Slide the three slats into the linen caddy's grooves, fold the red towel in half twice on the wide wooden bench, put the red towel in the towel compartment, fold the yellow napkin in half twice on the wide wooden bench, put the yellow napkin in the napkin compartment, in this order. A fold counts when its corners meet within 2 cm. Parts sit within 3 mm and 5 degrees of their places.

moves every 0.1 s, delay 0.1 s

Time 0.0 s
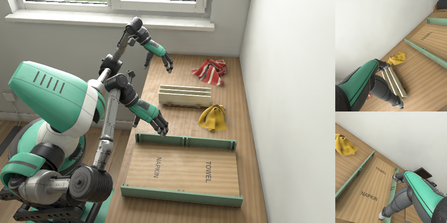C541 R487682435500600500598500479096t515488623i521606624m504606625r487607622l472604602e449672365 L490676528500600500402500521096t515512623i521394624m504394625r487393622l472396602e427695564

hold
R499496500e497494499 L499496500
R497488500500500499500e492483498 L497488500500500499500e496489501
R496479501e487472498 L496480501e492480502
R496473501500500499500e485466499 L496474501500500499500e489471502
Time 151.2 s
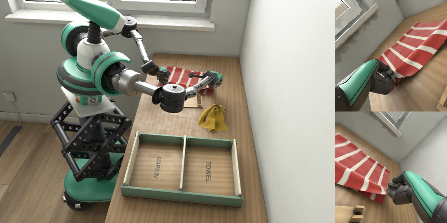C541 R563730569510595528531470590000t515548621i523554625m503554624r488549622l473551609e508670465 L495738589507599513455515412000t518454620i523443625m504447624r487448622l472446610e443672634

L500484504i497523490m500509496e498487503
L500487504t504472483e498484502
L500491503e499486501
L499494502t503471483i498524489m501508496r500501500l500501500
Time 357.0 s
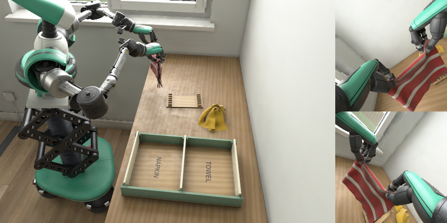C541 R490680553531591527568459560000t516537625i522551626m506552627r487547621l472549609e433662445 L481680589541591497409541505000t516463626i522448626m509448627r487453621l472451610e392660663

R500500497
hold
R500499500 L500499500
hold
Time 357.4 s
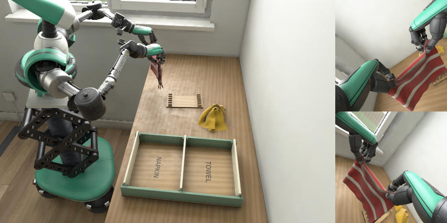C541 R490680552531591528568459560000t516537625i522551626m506552627r487547621l472549609e432662444 L480680588541591498409541504000t516463626i522448626m509448627r487453621l472451610e393660662

hold
hold
hold
hold
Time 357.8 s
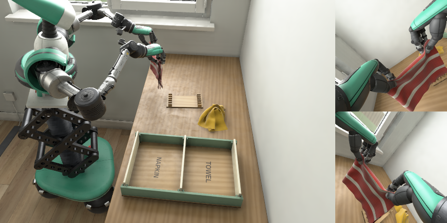C541 R490680552531591528568459560000t516537625i522551626m506552627r487547621l472549609e432662444 L480680588541591498409541504000t516463626i522448626m509448627r487453621l472451610e393660662

hold
hold
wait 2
B502494496
B506485490
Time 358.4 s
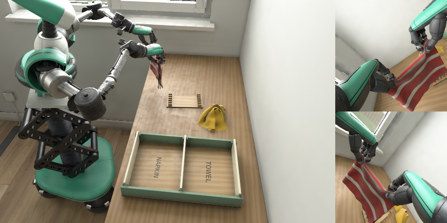C541 R490680552531591527568459560000t516537625i522551626m506552627r487547621l472549609e432662443 L481680588541591497409541504000t516463626i522448626m509448627r487453621l472451610e394660661

B509475484
L503501495501500501500 B512466478
B515458473
B517451468
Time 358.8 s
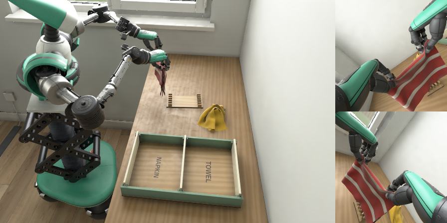C541 R499680530533591525572459556000t516537625i522551626m506552627r487547621l472549609e434662426 L491680566540591495409541510000t516463626i522448626m509448627r487453621l472451610e409660646

B519445464
B520440461
B521437459
B522436458
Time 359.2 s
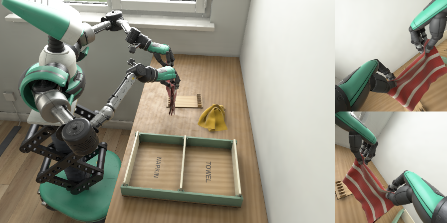C541 R511680484536591521579459546000t516537625i522551626m506552627r487547621l472549609e433662394 L509680521539591490411541522000t516463626i522448626m509448627r487453621l472451610e434660615

B522436459
B521438460
B520442462
B518447465
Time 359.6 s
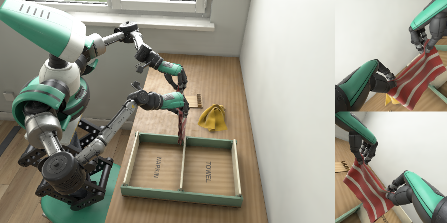C541 R517680441538591517584459536000t516537625i522551626m506552627r487547621l472549609e429662361 L519680478538591486415541533000t516463626i522448626m509448626r487453621l472451610e457659580

B516453470
B514461475
B511470480
B507480486
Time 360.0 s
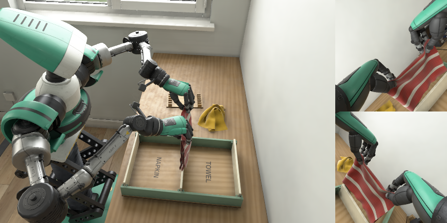C541 R518680417539591515586459530000t516537625i522551626m506552627r487547621l472549609e424662339 L522680454537591484417540538000t516463626i522448626m509448626r487453621l472451610e469659556

R499499504499500500500 B504490493
R498498504e499496500
hold
hold
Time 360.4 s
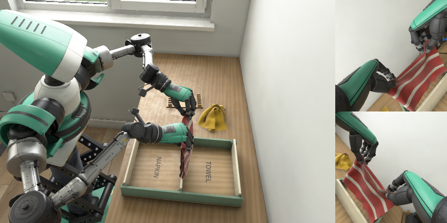C541 R518680414539591513586459530000t516537625i522551626m506552627r487547621l472549609e423661336 L523680451537591482417541539000t516463626i522448626m509448626r487453621l472451610e470659553

hold
hold
hold
hold
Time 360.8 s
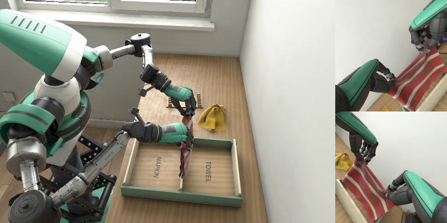C541 R518680414539591513586459530000t516537625i522551626m506552627r487547621l472549609e423661336 L523680451537591483417541539000t516463626i522448626m509448626r487453621l472451610e470659553

L499499501
hold
hold
hold
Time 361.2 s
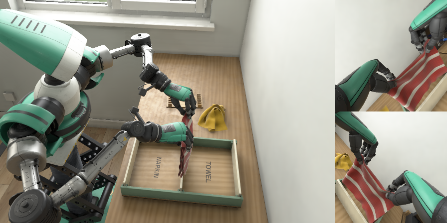C541 R518680414539591513586459530000t516537625i522551626m506552627r487547621l472549609e423661336 L523680451537591483417541539000t516463626i522448626m509448626r487453621l472451610e470659553

hold
hold
hold
hold
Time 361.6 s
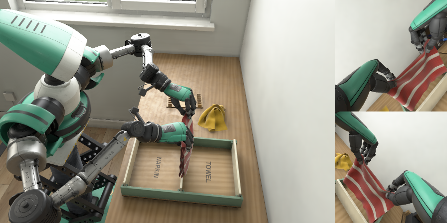C541 R518680414539591513586459530000t516537625i522551626m506552627r487547621l472549609e423661336 L523680451537591483417541539000t516463626i522448626m509448626r487453621l472451610e470659553

hold
R502500500 L501501500
R504502500 L503502501
R507504500500500501500 L505504501
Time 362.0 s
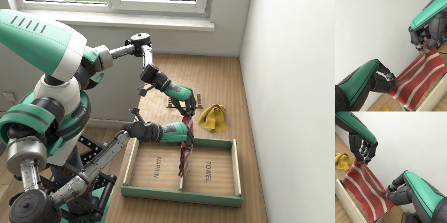C541 R518680414539591513586459530000t516537625i522551626m506552627r487547621l472549609e423661337 L523680451537591483417541539000t516463626i522448626m509448626r487453621l472451610e470659553

R511506499499500501500 L508505500501501501500
R513509499499499501500 L510508500
R512513499 L510511500500501501500
R508516500500500501500 L507515500500501501500
